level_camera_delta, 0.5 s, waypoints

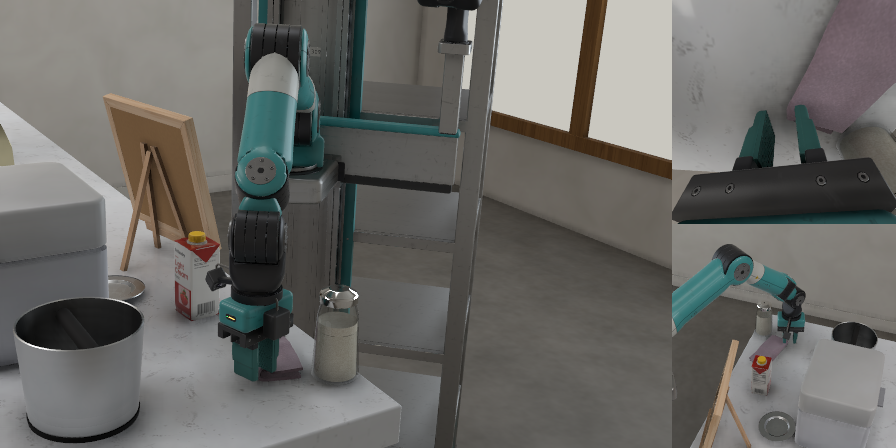R -84 576 1083, 0 100 0, 63 0 78, 26. Camera 1524, 2 32 95, 100 -5 0

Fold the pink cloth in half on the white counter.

R500455523500511500503
